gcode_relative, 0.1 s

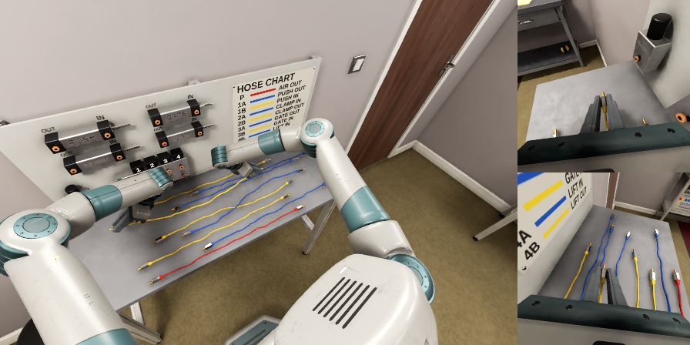R 696 -285 67, 9 -70 -71, -99 -13 -1, 14. L 689 298 80, 12 70 -71, 99 -16 0, 14. Base. Camera 111 124 868, 54 -38 -75, -52 -85 6

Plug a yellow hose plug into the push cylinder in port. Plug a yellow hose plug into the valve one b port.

T1 G91 G1 X2.9 Y16.7 Z1.2 A-0.2 B-0.1 C4.0 S0.0
T2 G91 G1 X1.1 Y3.1 Z21.0 A-0.2 B0.0 C-3.8 S0.0
